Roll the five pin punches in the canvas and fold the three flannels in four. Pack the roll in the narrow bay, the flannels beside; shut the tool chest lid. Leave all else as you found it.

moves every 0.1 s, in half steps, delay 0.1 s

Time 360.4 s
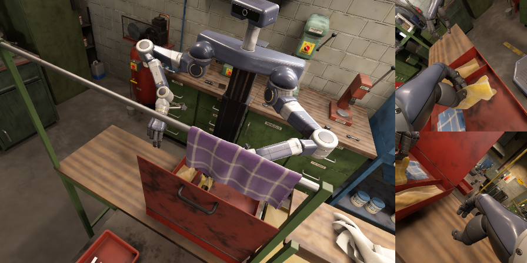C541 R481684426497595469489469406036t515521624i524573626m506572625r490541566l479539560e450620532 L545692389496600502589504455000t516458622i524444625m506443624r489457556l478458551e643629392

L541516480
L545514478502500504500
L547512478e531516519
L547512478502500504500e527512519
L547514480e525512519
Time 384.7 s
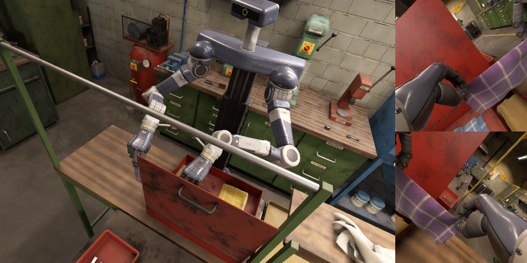C541 R469677386490592461475460412000t516541623i524556625m507555625r490543556l478542551e466669500 L515676361475592468556540572000t517458623i524445625m506445624r490457556l478458551e619657396

R515534529498500502500e525532531 L517530529
R515532529498500502500e529530533 L517528527496500500500
R515534527498500500500e531528533 L515530527
R515534527496500500500e533528533 L515530527498500502500
R515534527 L515530527498500502500
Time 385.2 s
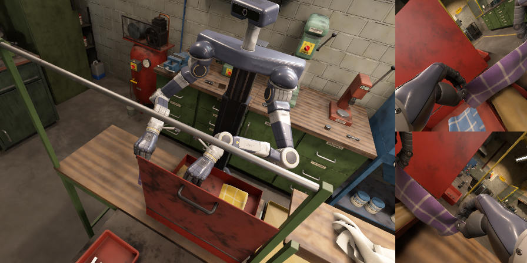C541 R473686392489590459475457413000t516541623i524556625m507555625r490543556l478542551e474678509 L518684368474591466556542571000t517458623i524445625m506445624r490457556l478458551e624665402

R515532527498500502500 L517528529498500502500
R515532527498500502500 L515526527498500502500
R515534527496500502500 L515526525496500502500
R515536525 L515526527496500502500
R517534525496500500500 L515526527496500502500
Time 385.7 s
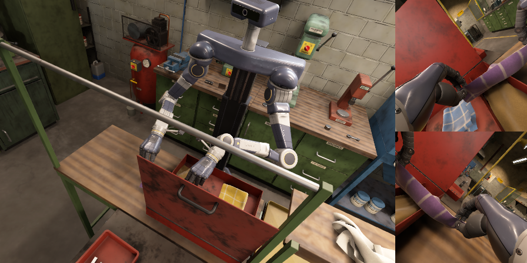C541 R477696399487589456476454414000t516541623i524556625m507556625r490543556l478542551e487686519 L522692376472589463555546570000t517458623i524445625m506445624r490457556l478458551e629672410

R517534525496500500500 L515524527496500502500e519518525
R517534525496500502500 L515524527498500502500e519516525
R519534527496500502500 L515524527498500502500e519518529
R519532527e509494538 L515524529496500502500e519518531
R519528529498500500500e493486538 L517520531496500502500e519516529
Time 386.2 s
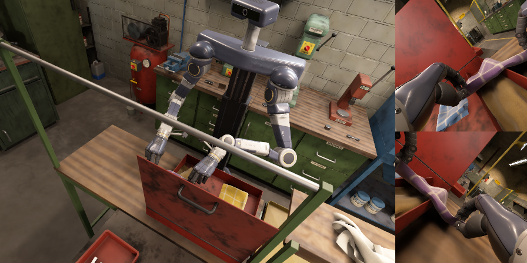C541 R481704405486587453476451416000t516541623i524556625m507555625r490543556l478542551e497687529 L526698382470587461554549568000t517458623i524445625m506445624r490457556l478458551e634678418

R521524533498500500500e494484540 L517516533498500502500e519512527
R521518535498500500500e495484538 L517510535498500502500e519510523
R523512535498500500500e483478537 L519508537498500502500e519508521
R523510533498500500500e467470533 L519508535498500502500e519504517
R521510533498500500500e461468530 L519508533
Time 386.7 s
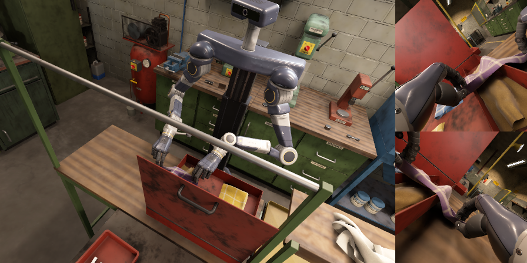C541 R487709414486586450476448418000t516541623i524556625m507556625r490543556l478542551e493682539 L530701392468585459553552567000t517458623i524445625m506445624r490457556l478458551e639680425

R519508527498500500500e469474521 L515504527498500500500
R513506520e478480513 L511502520
R506504510e488490506 L506502512
R504502504e494496502
R502500502500500502500e496500500
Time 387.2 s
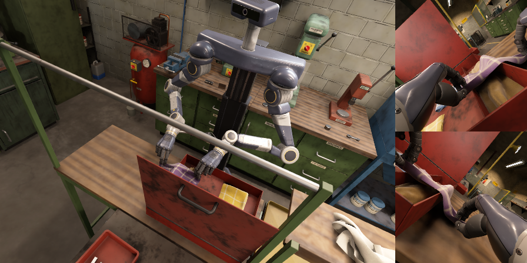C541 R490710418486585449476447418000t516541623i524556625m507556625r490543556l478542551e488677543 L533702396468585458553553567000t517458623i524445625m506445624r490457556l478458551e641680426

hold
hold
hold
R500500504 L504500502
R500500506t500507497i499496498m499495497r500499502l500499501e492492502 L506500504t500493497i498504498m500503498r500501502l500501501
R502500508t499498500i500501499m499502499r500499504l501499503e486490503 L506500506t499503500i499498500m500497500r500501503l501502505
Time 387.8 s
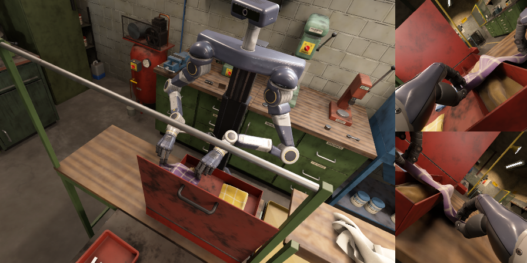C541 R490710419486585449477447418000t516541623i524556625m507556625r490543556l478541551e487677543 L533702396468585458553553567000t517458623i524444625m506445624r490457556l478458551e642680426

R502502508t499492501i500504500m499505500r500497507l501498507e488492502 L506500506t498509502i499495501m500494501r500502508l501502508
R502502508t499486502i500509501m500510501r500498507l500499505e490494502 L504500506t498515502i500490501m500488502r500502507
R504500506i500509501m500509501r500499505e490492502 L502500506500500502500m500491501l500501504
Ri500505501l500500502e494496500 Lt500507500i500495500r500500502
R502498502t500498500i500501500m500501500r500500502 L502500502t500502500r500500502
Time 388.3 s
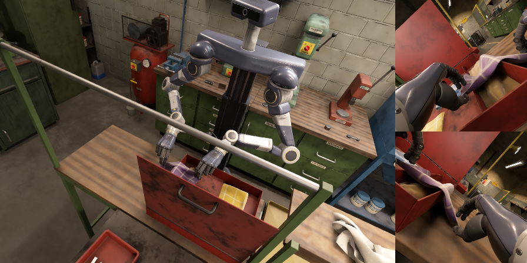C541 R490711420485585449477447418023t515528624i524566625m506566625r490540565l478540557e485675544 L534703397467585458552553567023t515472624i524434626m506434625r490460565l478461559e643680426

Rl500500502 L502500502
hold
R502498502 L502498502
R504492506 L504492506502502498500
R506484512502498498500i500501500m500501500e474482501 L506484510504504496500
R509476518504498498500e454466500 L507472514506506496500
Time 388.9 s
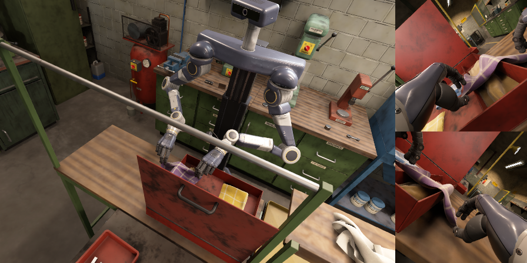C541 R491708422487586450477448418023t515528624i524566625m506566625r490540566l478540559e483673544 L535701399468586461555550567024t515473624i524434626m506434625r490460566l478461559e643679425

R507470522504498500500t500499500i500501500e448458498 L507468516508510494500t500501500i500499500m500499500
R503470520504498500500i500501500m500501500e452458498 L502470512508514492500
R499474514504498500500t500498500i500501500e458462496 L494474508508520490500
R496480510504496500500t500499500 L486478503508526490500
R496484506504496500500t500499500i500501500m500501500 L482482499506528490500
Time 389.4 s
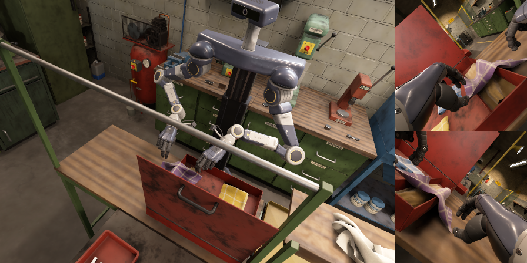C541 R491702426488587453479451415026t515526624i524567625m506567625r490540566l478540559e471662544 L533694401470591471568541560025t515473624i524433626m506433625r490460566l478461559e643673417

R496484506504498498500 L480484497506530490500
R492484504504498498500t500499500i500501500m500501500 L478486497506530492500
R492484504506496500500 L476486495506530492500
R492484504506496500500t500499500i500501500m500501500 L476486495506532490500
R490486504504498500500 L476486495506532490500
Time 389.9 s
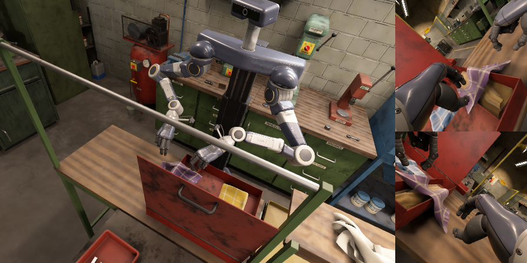C541 R489698427490590457481456412028t515525624i524568625m506569625r490540566l478540559e464654542 L527691400473595484586531539025t515473624i524433626m506433625r490460566l478461559e640656401

R492486504504498500500t500499500i500501500m500501500 L476486495506530490500
R492484504504496500500 L476488497508530490500
R492484504504496498500t500498500i500501500m500501500 L476490497508530490500
R490484502504498498500 L476494497506530492500e461410467
R492482500504498500500i500501500m500501500 L474496497504530492500
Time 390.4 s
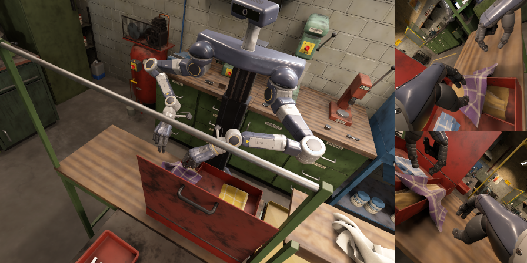C541 R486694427493591460482459410031t515524624i524570625m506570625r490540566l478540559e458645540 L520688399480598496597520514025t515473624i524433626m506433625r490460566l478461559e632632389

R492480500506496500500 L472498497500530492500
R492482500506496500500i500501500m500501500 L472502497500530492500i500501500
R492482500504496500500 L472506497500530492500
R494480498504496500500t500499500i500501500m500501500 L470506499498532492500t500499500m500501500
R494480498506496500500 L470508501498532492500
